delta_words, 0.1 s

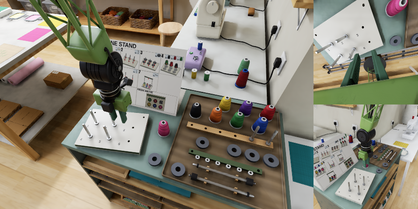R -167 534 428, 0 100 0, 94 0 -35, 30. Camera 683, -4 73 68, 100 6 0

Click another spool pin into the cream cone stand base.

R right 48 near 2 tipaway 0
